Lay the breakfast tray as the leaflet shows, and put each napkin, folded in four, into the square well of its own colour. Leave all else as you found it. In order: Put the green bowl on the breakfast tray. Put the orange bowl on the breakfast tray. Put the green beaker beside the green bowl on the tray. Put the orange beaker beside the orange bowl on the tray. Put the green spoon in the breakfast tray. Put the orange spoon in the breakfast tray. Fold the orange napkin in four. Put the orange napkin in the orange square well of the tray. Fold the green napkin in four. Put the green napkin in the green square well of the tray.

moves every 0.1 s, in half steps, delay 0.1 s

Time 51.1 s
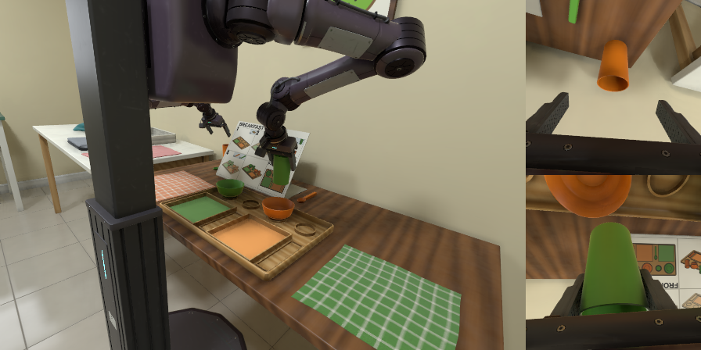C519 R519562463528582550413500549064e568480396 L445562604529577557411501545110e379517501

R425510510500494500500e456606535
R430520518500496500500e446608528
R433530521e445594522
R446546518500498500500e469540527
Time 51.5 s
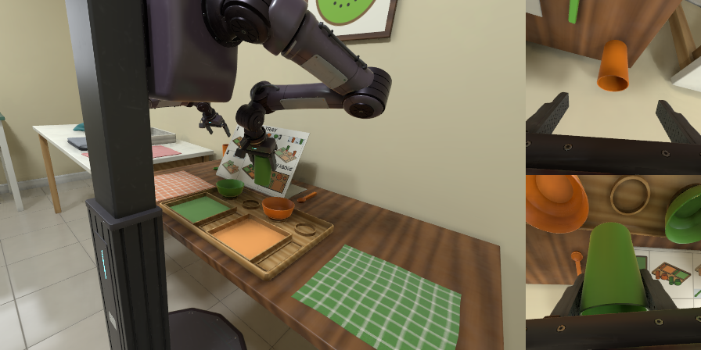C519 R504567467526582550411500546064e556503402 L445562603529577557411501545110e379517501

R460558513e492492539
R480558507e505464547
R496550501
R501540496
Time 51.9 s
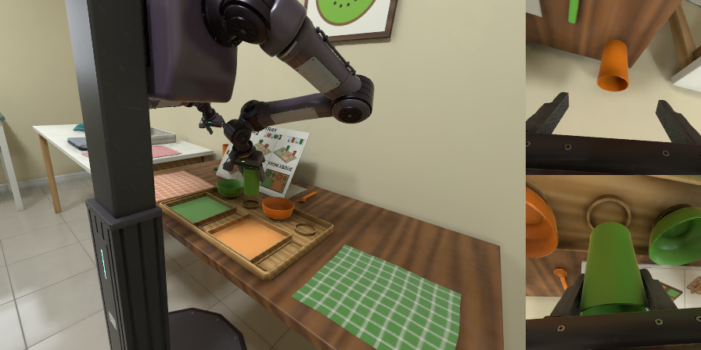C519 R498580470526582551411500546064e555500411 L445562603529577557411501545110e379517501

R503528495
R503514497
hold
R501500496
